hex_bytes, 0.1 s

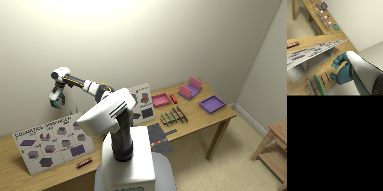R -564 902 857, 2 100 4, -66 4 -75, 18, tips 15 30 124, 24 63 126, 6 63 125, -10 40 66, -22 39 59. Base. Camera 1981, -1 69 72, 100 2 0

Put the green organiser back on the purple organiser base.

800800800800800800D0180080080080080080080080080080080080080080080084480680D
